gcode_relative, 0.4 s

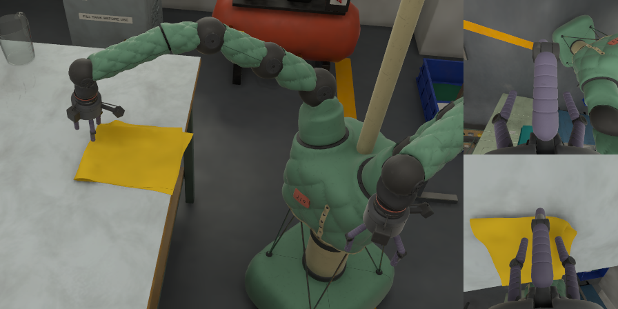R 617 -549 894, 0 -18 -98, -26 -95 17, 62. L 369 302 1045, 0 0 -100, 0 -100 0, 102. Camera 1048 569 2027, -46 -50 -73, -77 64 4

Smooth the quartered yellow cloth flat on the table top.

T1 G91 G1 X0.6 Y-0.1 Z-41.1 A-0.1 B-0.2 C-0.1 S35.4
T2 G91 G1 X-0.2 Y0.3 Z-0.1
